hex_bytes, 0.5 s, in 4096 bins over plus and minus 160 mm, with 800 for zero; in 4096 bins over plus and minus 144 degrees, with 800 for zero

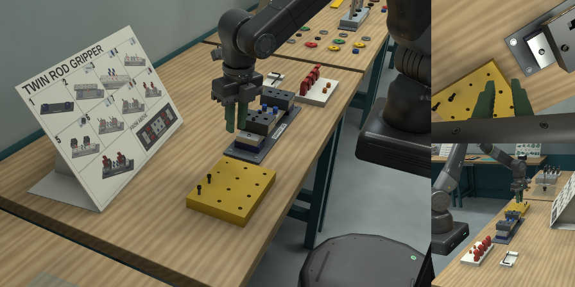R 54 500 875, 0 100 1, 81 0 59, 22. Base. Camera 616, 1 53 85, 100 -1 0

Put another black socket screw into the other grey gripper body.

66A3F990C8017FF4A8CCA800800800
